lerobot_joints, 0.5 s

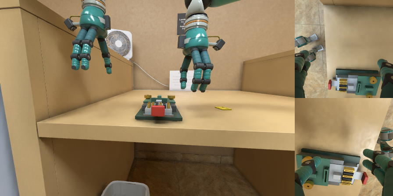R joints 137 86 -100 111 -69 82 63, 476 -259 950, 1 4 -100, -97 22 0, 81, tips 0 -53 145, 12 45 147, -12 45 147. L joints 149 34 -111 67 -48 82 27, 561 -4 1001, 0 0 -100, 90 -43 0, 126, tips 0 75 145, 12 -74 147, -12 -74 147. Torso joints 379. Head -18 8. Camera 183 -29 962, 94 -31 -14, -31 -95 0
{"right_j1.pos": 136.6, "right_j2.pos": 85.7, "right_j3.pos": -100.1, "right_j4.pos": 111.0, "right_j5.pos": -68.6, "right_j6.pos": 82.0, "right_j7.pos": 62.9, "right_grip.pos": 64, "right_thumb_x.pos": 0.0, "right_thumb_y.pos": -53.1, "right_thumb_z.pos": 145.4, "right_index_x.pos": 11.5, "right_index_y.pos": 44.6, "right_index_z.pos": 146.5, "right_middle_x.pos": -11.5, "right_middle_y.pos": 44.7, "right_middle_z.pos": 146.6, "left_j1.pos": 148.9, "left_j2.pos": 34.3, "left_j3.pos": -110.7, "left_j4.pos": 66.8, "left_j5.pos": -47.8, "left_j6.pos": 81.8, "left_j7.pos": 27.0, "left_grip.pos": 100, "left_thumb_x.pos": 0.0, "left_thumb_y.pos": 75.1, "left_thumb_z.pos": 145.4, "left_index_x.pos": 11.5, "left_index_y.pos": -74.1, "left_index_z.pos": 146.5, "left_middle_x.pos": -11.5, "left_middle_y.pos": -74.1, "left_middle_z.pos": 146.5, "t1.pos": 379.1, "pan.pos": -18.3, "tilt.pos": 8.1}

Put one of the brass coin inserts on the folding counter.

{"right_j1.pos": 136.0, "right_j2.pos": 77.7, "right_j3.pos": -98.8, "right_j4.pos": 112.1, "right_j5.pos": -69.3, "right_j6.pos": 81.0, "right_j7.pos": 69.7, "right_grip.pos": 40, "right_thumb_x.pos": 0.0, "right_thumb_y.pos": -36.0, "right_thumb_z.pos": 145.5, "right_index_x.pos": 11.5, "right_index_y.pos": 29.7, "right_index_z.pos": 146.6, "right_middle_x.pos": -11.5, "right_middle_y.pos": 29.8, "right_middle_z.pos": 146.7, "left_j1.pos": 148.9, "left_j2.pos": 34.3, "left_j3.pos": -110.7, "left_j4.pos": 66.7, "left_j5.pos": -47.8, "left_j6.pos": 81.8, "left_j7.pos": 27.0, "left_grip.pos": 100, "left_thumb_x.pos": 0.0, "left_thumb_y.pos": 75.2, "left_thumb_z.pos": 145.4, "left_index_x.pos": 11.5, "left_index_y.pos": -74.1, "left_index_z.pos": 146.5, "left_middle_x.pos": -11.5, "left_middle_y.pos": -74.1, "left_middle_z.pos": 146.5, "t1.pos": 379.1, "pan.pos": -18.3, "tilt.pos": 8.1}
